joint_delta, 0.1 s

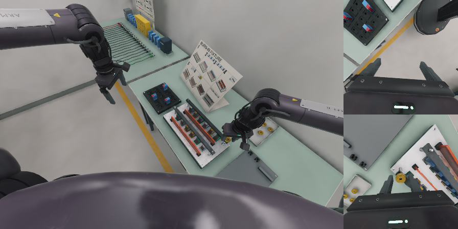R joints 87 65 -107 120 -72 -12 -35, 374 -263 116, 1 0 -100, 4 100 0, 42. L joints 127 45 -132 97 -72 23 37, 508 283 273, 0 -1 -100, -99 16 0, 110. Torso joints 851. Base. Camera 126 5 698, 54 4 -84, 7 -100 0

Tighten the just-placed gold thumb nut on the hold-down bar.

R500500500500500500500496 B500500500
